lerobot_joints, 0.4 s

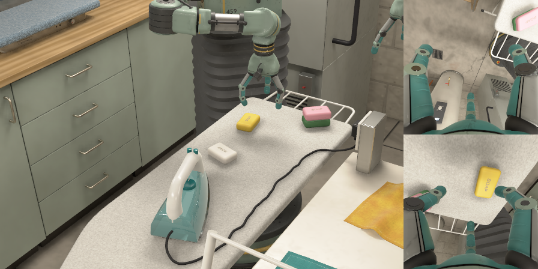R joints 95 17 -96 99 -119 102 16, 475 -25 970, 1 0 -100, -83 -56 -1, 100, tips 0 -58 147, 50 29 147, -50 29 146. L joints 112 49 -97 78 -123 127 -105, 542 364 1123, 0 0 -100, 0 -100 0, 142, tips 0 82 147, 71 -41 147, -71 -41 147. Torso joints 380. Camera 1985 -434 1799, -85 12 -52, 17 99 -4
{"right_j1.pos": 94.5, "right_j2.pos": 17.2, "right_j3.pos": -95.5, "right_j4.pos": 99.1, "right_j5.pos": -118.9, "right_j6.pos": 102.4, "right_j7.pos": 15.7, "right_grip.pos": 70, "right_thumb_x.pos": 0.0, "right_thumb_y.pos": -58.4, "right_thumb_z.pos": 146.7, "right_index_x.pos": 49.6, "right_index_y.pos": 29.0, "right_index_z.pos": 147.1, "right_middle_x.pos": -49.9, "right_middle_y.pos": 28.9, "right_middle_z.pos": 146.3, "left_j1.pos": 111.6, "left_j2.pos": 48.6, "left_j3.pos": -97.0, "left_j4.pos": 78.1, "left_j5.pos": -123.3, "left_j6.pos": 127.4, "left_j7.pos": -105.4, "left_grip.pos": 100, "left_thumb_x.pos": 0.0, "left_thumb_y.pos": 82.0, "left_thumb_z.pos": 146.6, "left_index_x.pos": 71.1, "left_index_y.pos": -41.1, "left_index_z.pos": 146.5, "left_middle_x.pos": -71.1, "left_middle_y.pos": -41.1, "left_middle_z.pos": 146.5, "t1.pos": 380.5}

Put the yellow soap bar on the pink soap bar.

{"right_j1.pos": 95.6, "right_j2.pos": 25.2, "right_j3.pos": -99.0, "right_j4.pos": 105.5, "right_j5.pos": -117.5, "right_j6.pos": 98.8, "right_j7.pos": -2.4, "right_grip.pos": 71, "right_thumb_x.pos": 0.0, "right_thumb_y.pos": -59.1, "right_thumb_z.pos": 146.6, "right_index_x.pos": 50.0, "right_index_y.pos": 29.1, "right_index_z.pos": 147.0, "right_middle_x.pos": -50.1, "right_middle_y.pos": 29.1, "right_middle_z.pos": 146.7, "left_j1.pos": 111.6, "left_j2.pos": 48.7, "left_j3.pos": -97.1, "left_j4.pos": 78.0, "left_j5.pos": -123.3, "left_j6.pos": 127.3, "left_j7.pos": -105.6, "left_grip.pos": 100, "left_thumb_x.pos": 0.0, "left_thumb_y.pos": 82.0, "left_thumb_z.pos": 146.6, "left_index_x.pos": 71.1, "left_index_y.pos": -41.1, "left_index_z.pos": 146.5, "left_middle_x.pos": -71.1, "left_middle_y.pos": -41.1, "left_middle_z.pos": 146.5, "t1.pos": 380.5}
